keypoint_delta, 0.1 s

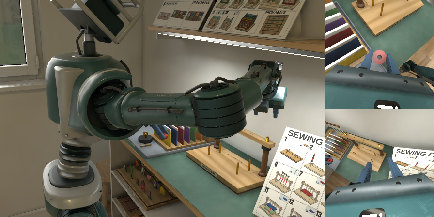R 326 289 907, 32 71 63, 89 -1 -45, 47. L 17 514 1260, 60 77 -21, -33 0 -94, 36. Base. Camera 615, 1 30 95, 100 -2 0

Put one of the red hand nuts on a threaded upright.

R500500500 L540478477513500534489500466 B500500500
